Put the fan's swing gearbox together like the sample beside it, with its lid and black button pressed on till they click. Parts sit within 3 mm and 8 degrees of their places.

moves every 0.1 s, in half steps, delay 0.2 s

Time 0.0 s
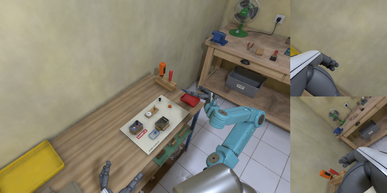C546 R565655413433507574572532562096t515488623i521606624m504606625e637677384 L481643306532508594595498468096t515512623i521394624m504394625e455697225

hold
R500498500 L500498500
R503490499e505488494 L503490499e504492502
R503480497e511474490 L505478498e508484501
R503470497e512460488 L505468498e511476500
R503462499e513450486 L503462497e512470497
R503454499e514444484 L501456498e514464498
R503448499501500503500e513438482 L501446498502500501500e515458500
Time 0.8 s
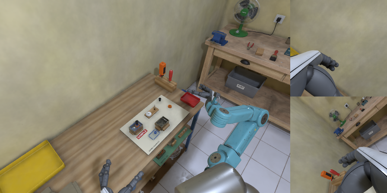C546 R566651413433507574571532562096t515488623i521606624m504606625e639672382 L482638305532508594595498468096t515512623i521394624m504394625e456693226

R501446498e513436482 L502446501e515456500
R500452500e511442485 L500454500e514460498
R500460500e509448491 L500462500e513466495
R500462500e509448491 L500462500e513466495
R500460500e509446491 L500458500e514462498
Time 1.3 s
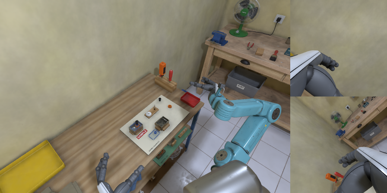C546 R566638413433506574571532562096t515488623i521606624m504606625e642656378 L483625305532507594595498468096t515512623i521394624m504394625e460682225

R500456500e509444491 L500456500e514460498
R500454500e507442490 L500454500e514458498
R500454500e508442488 L500454500e514458498
R500458500e507446490 L497458501e512462497
R500462500e505450494 L497462501e512464497
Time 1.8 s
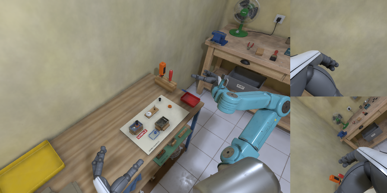C546 R566627413433506574571532562096t515488623i521606624m504606625e644641375 L483614305532507594595499468096t515512623i521394624m504394625e464672224

R500458500e505448494 L499460502e512462499
R500458500e506446492 L500458500e512462499
R500458500e504446491 L500458500e512460499
R498458499e503448493 L498458499e512460499
R497460501e503448493 L497460501e510462498
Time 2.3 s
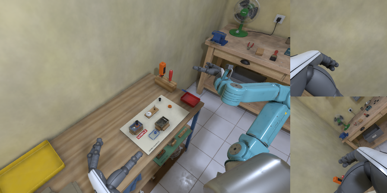C546 R566615413433506574571533562096t515488623i521606624m504606625e646627373 L483603305532507594595498468096t515512623i521394624m504394625e467662224

R499458502e503448493 L497458501e511460500
R500458500e503448493 L500458500e511460500
R500458500e503448493 L500458500e511460500
R498460499e502448495 L497462501e509462500
R497458501499500497500e501448494 L497458501e510460502
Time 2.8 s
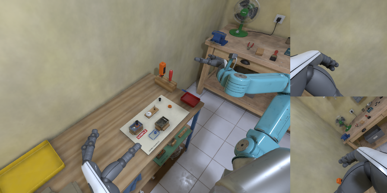C546 R566604413433506574571532562096t515488623i521606624m504606625e647613371 L482592305532507594595498468096t515512623i521394624m504394625e470652223

R497460501e501450494 L497460501e510462502
R499462502e503452493 L499462502498500499500e507464503
R499466502e504454495 L500468500e508468501
R500474500e503458497 L500476500e507476499
R498486499e503472499 L497486501e505488502
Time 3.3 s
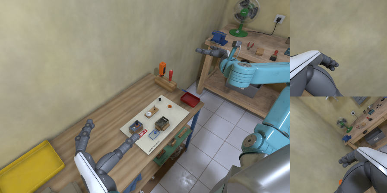C546 R566594413433507574572532562096t515488623i521606624m504606625e647600369 L482581306532508594595498468096t515512623i521394624m504394625e472643224

Re501488498
hold
R499498502
hold
hold
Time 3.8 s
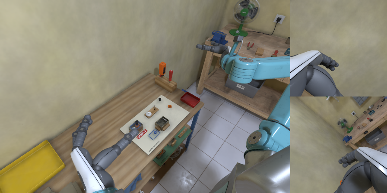C546 R565591413433507574572532562096t515488623i521606624m504606625e647593369 L481578306532508594595498468096t515512623i521394624m504394625e473640224

hold
B502497500
B506487500
B512473500
B518461500
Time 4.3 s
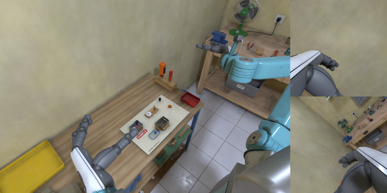C546 R565590413433507574572532562096t515488623i521606624m504606625e647593369 L481578306532508594595498468096t515512623i521394624m504394625e473639224

B523453500
B524449500
B524450500
B521455500
B517464500
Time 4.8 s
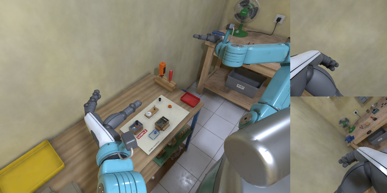C546 R567590438433507574572532562096t515488623i521606624m504606625e648593392 L483578330532508594595498468096t515512623i521394624m504394625e475639248

B511476500
hold
hold
hold
hold
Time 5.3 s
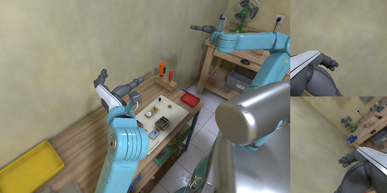C546 R568591457433508574572532562096t515488623i521606624m504606625e650593411 L484578350532508594595498468096t515512623i521394624m504394625e476639267

hold
hold
hold
hold
hold
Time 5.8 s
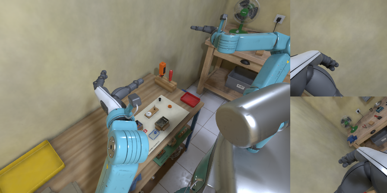C546 R568590456433507574572532562096t515488623i521606624m504606625e649593410 L484578348532508594595498468096t515512623i521394624m504394625e476639266

hold
hold
Ri498500500m500488501
Ri496500500m500457488
Ri495500500m501442464
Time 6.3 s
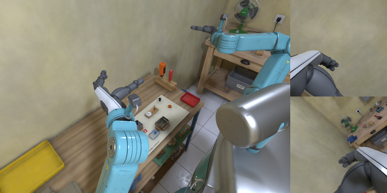C546 R568590455433507574572532562096t515488623i521606624m504606625e650593411 L484578348532508594595498468096t515512623i521394624m504394625e476639266

Rm502456455
Ri498500500m502480466
Rm501495485
Rm500498493
Rm500500495
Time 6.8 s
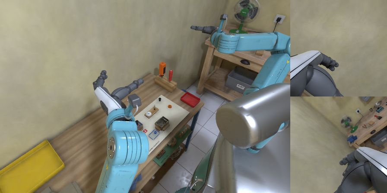C546 R568590455433507574572532562072t515488623i516604624m506545583e650593411 L484578348532508594595498468096t515512623i521394624m504394625e476639266

hold
R495504502497498501500
R489512506494494504500
R481522509489490506500e499512513
R473532512485486509500e498514514
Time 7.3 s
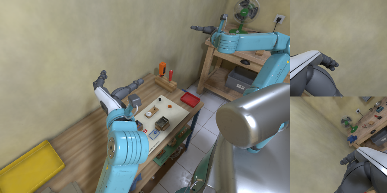C546 R567591455433508573571532562072t515488623i516605624m506544575e649593411 L484578348532508594595498468096t515512623i521394624m504394625e476639266

R463542514479484512500e497520521
R454552514475480517500e494526528
R446560513469476521500e494534532
R439566508464474526500e493538534
R433570503458472529500e490546537
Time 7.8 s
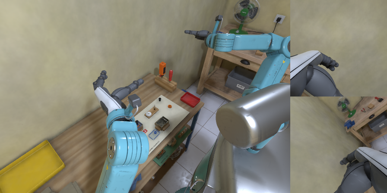C546 R559600458423511562559549564072t515488623i516606624m506544575e648598416 L484578348532508594595498468096t515512623i521394624m504394625e476639266

R427572497454470534500e489552539
R423574491448470538500e486560540
R422572484443472542500e484566539
R421568480437474546500e484574539
R423562476433476551500e479580537
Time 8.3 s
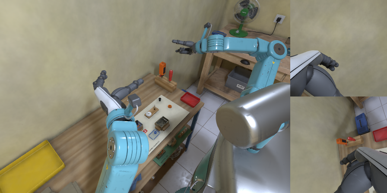C546 R540618457407506537525584548072t515488623i516606624m506544575e646610426 L484578348532508594595498468096t515512623i521394624m504394625e476639266

R425556477429480556500e476586533
R430550479425484558500e477588527
R439544485421488559500e474592523
R446540493417494561500e474600514
R454542505415502562500e473600507
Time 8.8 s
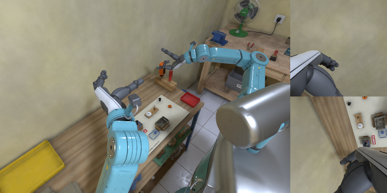C546 R520633451405478523475596490072t515488623i516606624m506544575e640631434 L484578348532508594595498468096t515512623i521394624m504394625e476639266

R463550518413508562500e470602499
R474558528412512559500e469604490
R486576535411518556500e469604482
R498594543412526554500e471602472
R507614538413532551500e470600464
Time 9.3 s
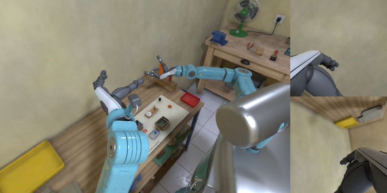C546 R510644455426458552433537435072t515488623i516606624m506544575e633658436 L484578348532508594595498468096t515512623i521394624m504394625e476639266

R517630530415536547500e470596456
R528648521420542541500e468590448
R539650516427550535500e469582447
R556638526441562524500e468570448
R577618544454574510500e466556454
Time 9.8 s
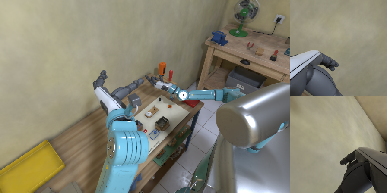C546 R514677466462491592418457462072t515488623i516606624m506544575e625683426 L484578348532508594595498468096t515512623i521394624m504394625e476639266

R585600550457580498500e459542464
R569580538448574498500e444532474
R533556515439562503500e430520484
R501538492437548509500e422510489
R478526470435538517500e417504489
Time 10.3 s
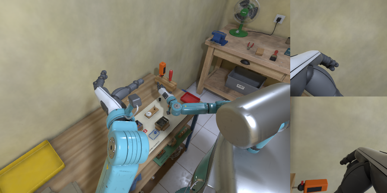C546 R532707474517530594422446531072t515488623i516606624m506544575e615697415 L484578348532508594595498468096t515512623i521394624m504394625e476639266

R456512456436536535500e410502481
R442498449445538548500e409502474
R437490450455538552500e415498470
R439488450461536546500e425496471
R444486453467530540500e435492473
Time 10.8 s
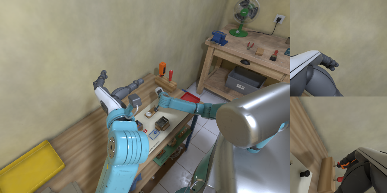C546 R529717467535580549453469583072t515488623i516606624m506544575e593699410 L484578348532508594595498468096t515512623i521394624m504394625e476639266

R450486455470526532500e445492475
R457486459472522527500e454490479
R464488464478516521500
R473488472484512517500
R481492478489508510500
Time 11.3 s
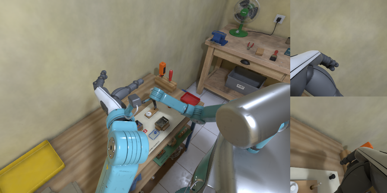C546 R514715452510599513489489599072t515488623i516606624m506544575e576697403 L484578348532508594595498468096t515512623i521394624m504394625e476639266

R490496489493504506500
hold
R500500500
hold
hold
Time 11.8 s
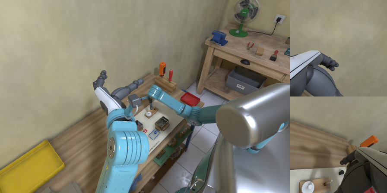C546 R508713446500600500497500600072t515488623i516606624m506544575e572696401 L484578348532508594595498468096t515512623i521394624m504394625e476639266

R497512501t500505501i500495501
R497528503t500511501i500489501
R493548506t500511501i500489501
R490562507t500513500i500488500
R490566507t500512500i500487500
R490562507t500512500i500487500e509502504
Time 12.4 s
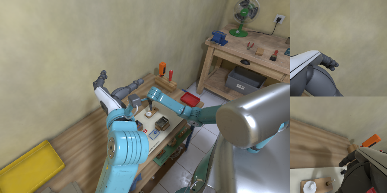C546 R507717446500600500497500600060t515496624i516597625m506544575e572697400 L484578348532508594595498468096t515512623i521394624m504394625e476639266

R493546506t500513500i500487500e509498513
R496530505t500512500i500488500e506498511
R497516501t500510500i500488500e502498505
Rt500509500i500496500e501498503
Rt500507500i500496500
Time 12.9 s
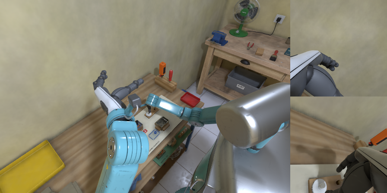C546 R505732448500600500497500600029t515516624i516576625m506544575e574697400 L484578348532508594595498468096t515512623i521394624m504394625e476639266

Rt500502499i500496499
Rt501511497i501484496m500500497
Rt500501500i500499500m500499500
Rt501509499i501494499m500500499
R499506497t499496501i499506502m500500501
